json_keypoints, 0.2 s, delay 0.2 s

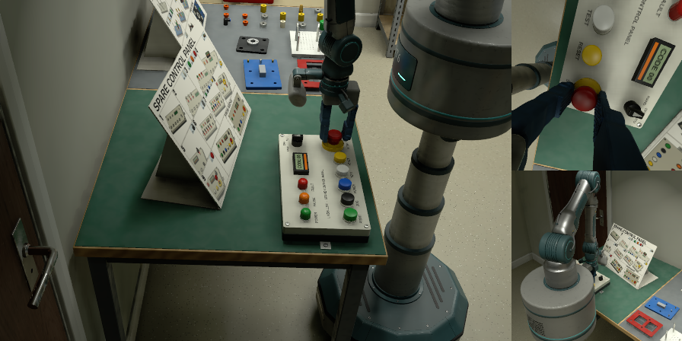R 363 108 77, 0 1 -100, 100 -6 0, 38. Base. Camera 691 1227 911, -10 -76 -64, -99 10 4
{"arm": {"points": [362.5, 106.2, 196.9, 333.9, 109.8, 76.9, 391.5, 106.2, 76.9]}, "base": [0.0, 0.0, 0.000]}

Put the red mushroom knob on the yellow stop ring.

{"arm": {"points": [357.3, 94.1, 196.7, 350.4, 100.9, 76.6, 365.1, 87.3, 76.7]}, "base": [-0.3, -0.2, 0.000]}
